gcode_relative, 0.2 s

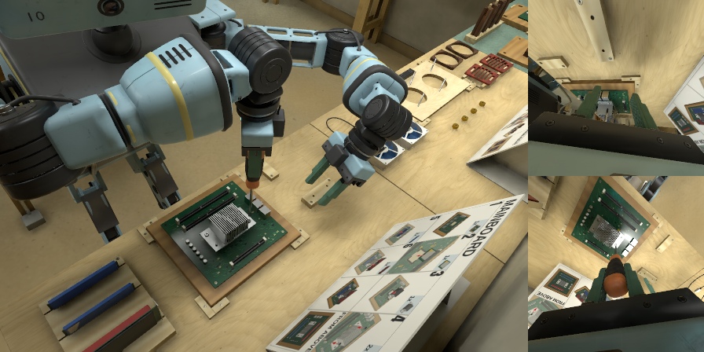R 444 80 223, 2 2 -100, -77 64 0, 29. L 502 226 93, -19 -50 -85, 94 -35 0, 53. Base. Camera 779 -249 721, -45 49 -75, 66 74 8

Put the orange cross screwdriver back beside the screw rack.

T1 G91 G1 X0.1 Y2.7 Z9.7 A0.0 B0.0 C5.6 S0.0
